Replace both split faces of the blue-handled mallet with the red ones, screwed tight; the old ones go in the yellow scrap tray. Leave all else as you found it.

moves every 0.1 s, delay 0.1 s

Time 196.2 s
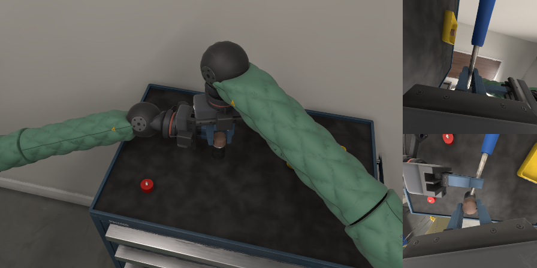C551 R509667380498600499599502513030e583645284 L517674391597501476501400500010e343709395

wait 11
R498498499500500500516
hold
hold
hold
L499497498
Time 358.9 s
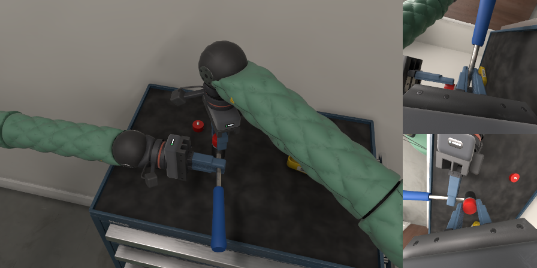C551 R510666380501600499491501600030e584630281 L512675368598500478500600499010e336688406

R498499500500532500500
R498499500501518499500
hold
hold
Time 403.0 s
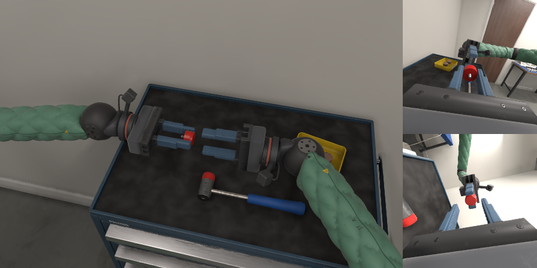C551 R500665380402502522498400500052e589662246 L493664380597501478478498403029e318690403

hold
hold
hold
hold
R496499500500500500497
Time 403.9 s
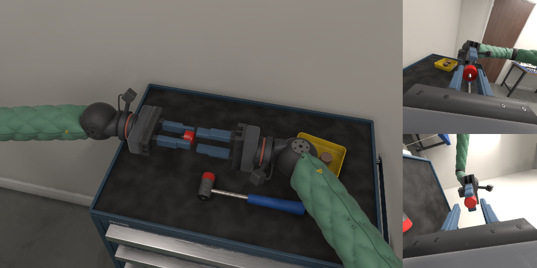C551 R496665381403501522499400500046e589663248 L493664380597502478478498403029e318690403

R486498503500500500496
R488498502
R491498501
hold
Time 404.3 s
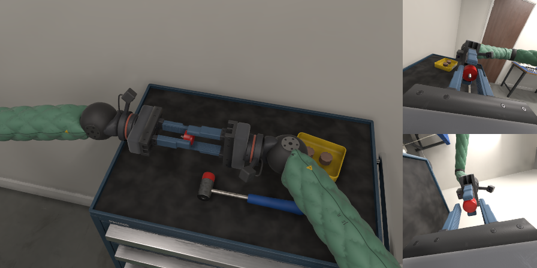C551 R492664382403501522499400500042e589664251 L493664380597501478478498403029e318690403

hold
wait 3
R498498499500500500460
R498498499500500500460
R498499499500500500460
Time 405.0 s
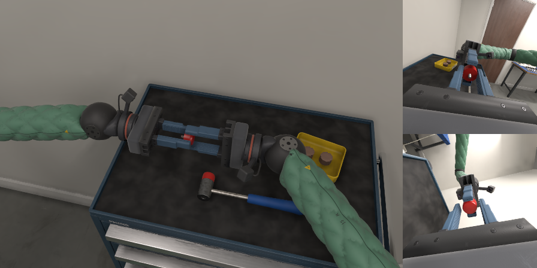C551 R492664382403501522499400500032e589664251 L493664380597501478478498403029e318690403

R499499500500500500468
hold
hold
L499497497501500499500
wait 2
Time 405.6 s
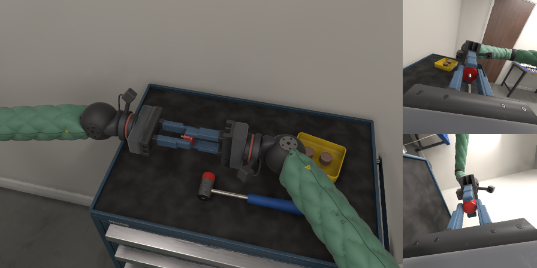C551 R492664382402501522499400499029e589664251 L494664380598501478478499402029e318690403

hold
L498498497500500500521
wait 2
R499499499500501499500
hold
L499498498
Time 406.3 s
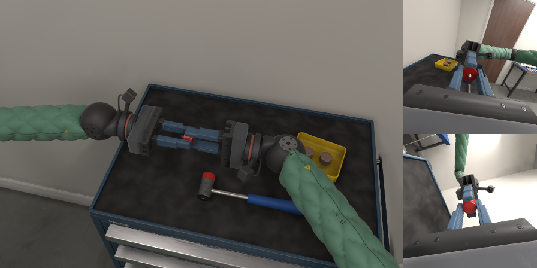C551 R492664382403501522499400500029e589664250 L493664380597501478478498403033e318690403

hold
R498498500
hold
hold
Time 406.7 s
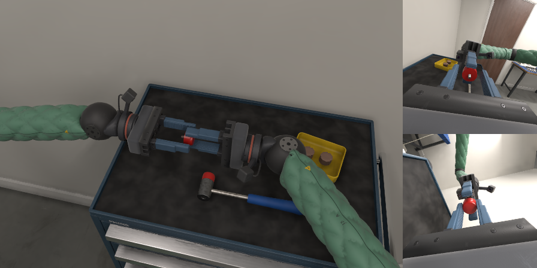C551 R492665382403501523499400500029e589664251 L493664380597501478478499403050e318690403

R501498498
R507498497
R514498495 L497498498
R520498494 L494498499
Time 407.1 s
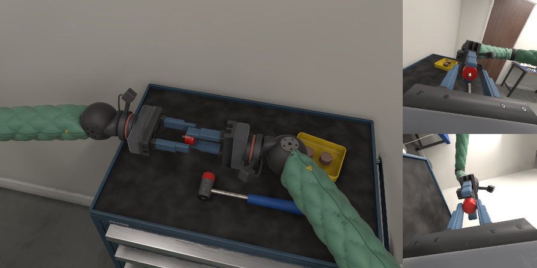C551 R494664382403501523499400500029e589664249 L493664380597502478478499403050e317690403

R524498494501499499500 L492499499e495495500
R525498495502497498500 L493500499501500502500
R524497496504495496500 L496501499502500505500
R519496498507492493500 L499502498502500507500
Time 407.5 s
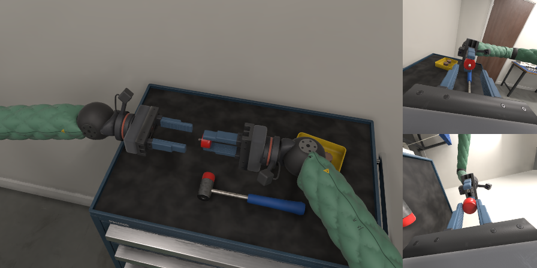C551 R504664380402503520497400498029e589662245 L491665380597504478478499402050e315686404

R516493499509489491500 L502503497502500509500
R515493500510488490500 L503505497502500511500
R515493500511487490500 L503505496503500512500
R515493500510488490500 L502505495503500512500e512480509
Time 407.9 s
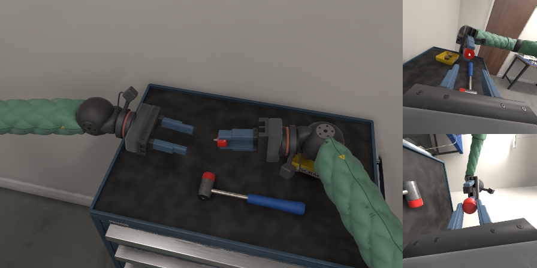C551 R511662380401513507486402484029e589660251 L492667380596517478478499402050e318681406

R515492500510488490500 L503505495503500512500
R515493500510488490500 L504507496503500512500
R516493500511487490500 L504508496503500513500
R516493501510487490500 L504507496503500513500
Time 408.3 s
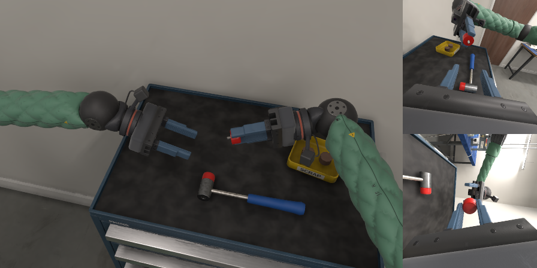C551 R518660380404527493477409467029e588658259 L494670378592534479478499402050e323673410

R516493501510488490500 L504507496503500512500
R515493501510488489500 L505507495503500512500
R515493502510488489500e496491524 L504508495503500512500e521480507
R516493502511488490500 L504507495503500513500
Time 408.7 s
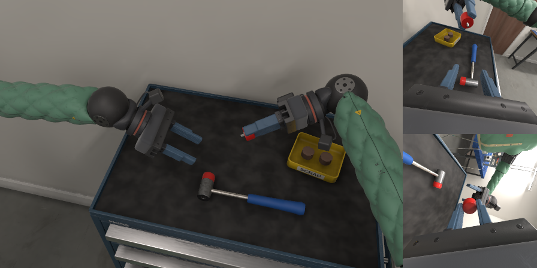C551 R525657381411542482472418450029e588654266 L497674377584550481478500402050e330666413

R516494502510488490500 L504507496502500513500
R517494501510488490500 L505507496502500513500
R516494502510488490500 L505507495503500512503
R516494502511488490500 L504508495503500512500
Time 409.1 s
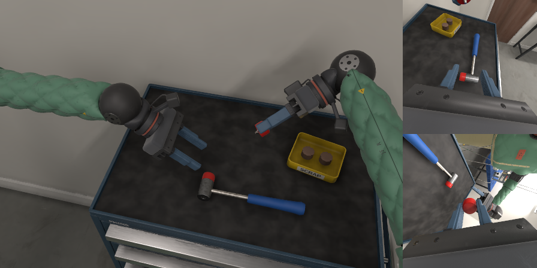C551 R532656381422557475471431434029e587651272 L499677376574565483478499402050e338657415

R516494503511487489500 L504507495503500512500
R517494503510488489500e496488517 L504506495503500512495
R517493503510488490500e497480514 L504506494503500512494
R518493502511488490500e499476510 L505506495503500512500
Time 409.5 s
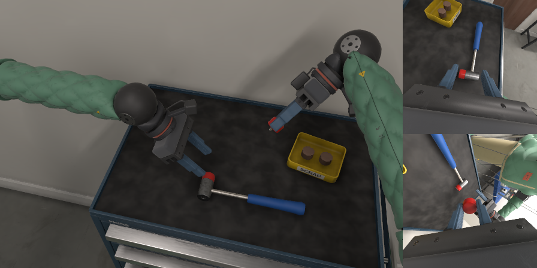C551 R540654383436571472475446420029e586645275 L502681374562577486478500402047e348650416

R517493502511488490500e498476508 L505507494503500512500e530485500
R517493503510488489500 L505509495503500513500
R517491504510488489500 L505505496503500512500
R517494503510488490500e498474503 L505509495502500512500
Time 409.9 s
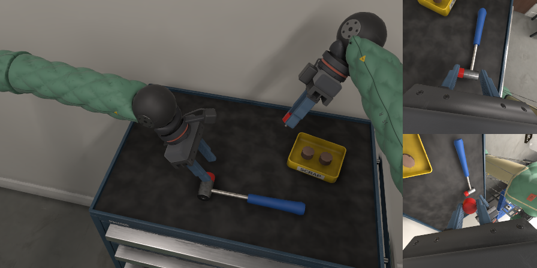C551 R547651384452583473483461409029e586637276 L504684372547587489478500402047e359643415

R517493504511488490500e499467500 L505508495503500512496
R518491504511488490500e499471498 L505507495503500512500
R517493504511488489500e498479500 L505508494503500512495
R518493504510488490500e498480499 L505508495503500512500
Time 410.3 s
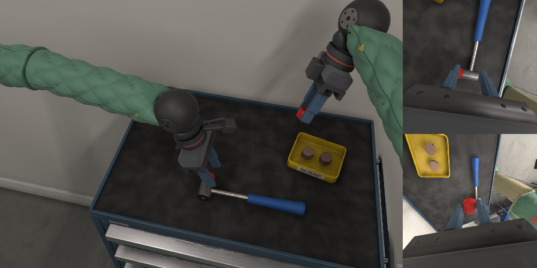C551 R555649385469593479495477403029e586624273 L507688370532595492478499402042e371637413

R518493505510488490500 L505508495503500512500
R518490506511488490500e499490500 L506505495503500512500
R516492505510489490500 L505507496503500512500
R514491504509490491500 L505505496502500511500
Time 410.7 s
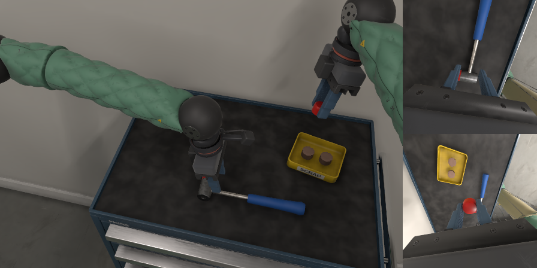C551 R563647387485598489510491401029e587619270 L510692368515599496478500402042e383633410

R511493503508491492500 L503505496502500509497
R509493503507493494500 L502504496502500507507
R507495502505495495500 L501502498502500505500
R504496502503496496500 L501501498501500504500
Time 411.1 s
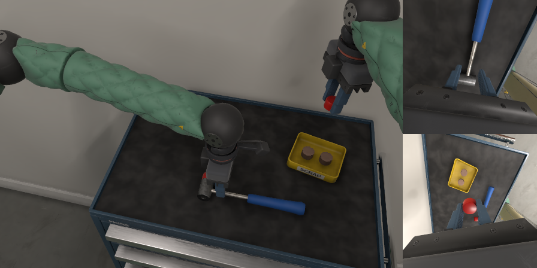C551 R568645389496600498521499402029e587619267 L512694367503600499478500402039e391631408

R502497501502497497500 L500500499
hold
R499498499501500500500
L499498499500500500503
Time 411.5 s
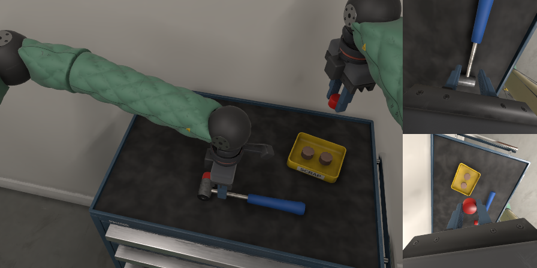C551 R569645389499600501524501403029e587619267 L513695367500600500478500402039e392630407

hold
L499499499500500500496
hold
hold
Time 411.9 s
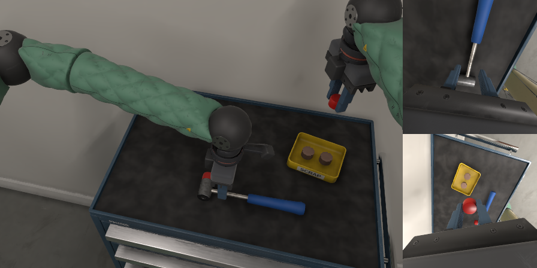C551 R569645389499600501524501403029e587619266 L513695367500600500478500402038e392630407

hold
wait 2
L499507499501500500496
L499516499501500500492
L499521499
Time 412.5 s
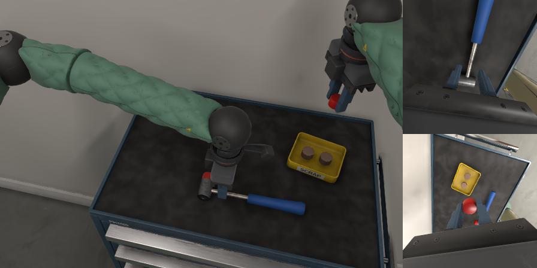C551 R569645389499600501524501403029e587619266 L513697367500600500478500402038e393632407

L499519499
L499513499
hold
R498497499
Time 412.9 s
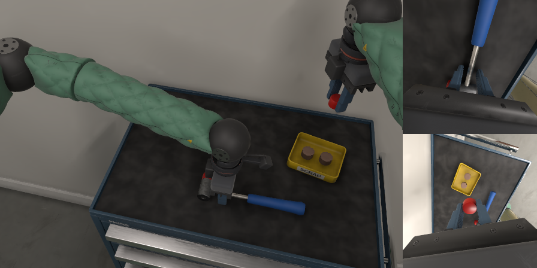C551 R569645389499600501524501403029e587619266 L513704367499600500478500402030e393635407

L499498499500500500470
L499498499
hold
hold
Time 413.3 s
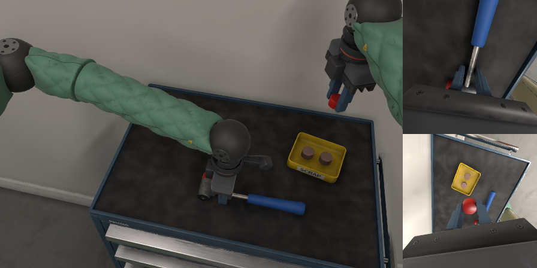C551 R569645389499600501524501403029e587619267 L513704367499600500478500402010e393635407

hold
hold
L499494499500500498500
L499488499500500497500
L500482499499499494500
